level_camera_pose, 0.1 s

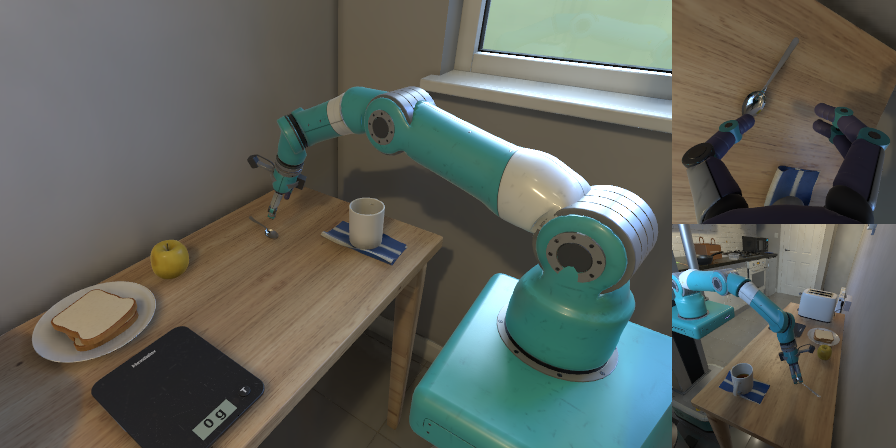R -138 492 857, -28 91 30, 26 -23 94, 58, tips 0 -37 116, 10 36 116, -10 36 116. Camera 564, 0 54 84, 100 0 0
R465623464472591530526477594058t500500500i500500500m500500500

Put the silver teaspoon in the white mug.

R465623464472591530526477594059t500499500i500501500m500501500
